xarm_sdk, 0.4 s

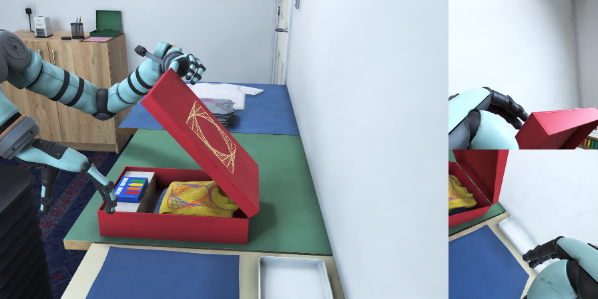R 446 -215 180, 8 0 -100, 99 9 8, 81, tips 13 -9 104, 18 88 105, 3 89 105. L 540 130 272, -1 -91 -41, -79 26 -56, 46, tips 13 -10 105, 18 -68 105, 3 -69 105. Base. Camera 692 -720 512, -6 91 -41, 100 8 2
right.set_servo_cartesian([445.6, -215.1, 179.9, 175.3, 0.2, 95.3])
right.set_gripper_position(850)
right.move_thumb(12.7, -9.5, 103.6)
right.move_index(17.8, 88.1, 104.6)
right.move_middle(3.3, 88.8, 105.2)
left.set_servo_cartesian([539.8, 129.9, 271.9, -126.0, -46.3, -153.1])
left.set_gripper_position(481)
left.move_thumb(13.0, -10.3, 104.7)
left.move_index(17.8, -68.4, 105.3)
left.move_middle(3.0, -68.6, 105.2)
base.move(0.0, 0.0, 0.0)

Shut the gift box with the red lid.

right.set_servo_cartesian([445.7, -215.2, 179.8, 175.2, 0.1, 95.3])
right.move_thumb(12.8, -9.3, 103.6)
right.move_index(17.8, 88.6, 104.6)
right.move_middle(3.3, 88.4, 104.9)
left.set_servo_cartesian([518.9, 131.0, 255.4, -126.4, -41.6, -154.2])
left.set_gripper_position(480)
left.move_thumb(13.1, -10.2, 104.7)
left.move_index(17.8, -68.0, 105.5)
base.move(-0.2, -0.2, 0.0)
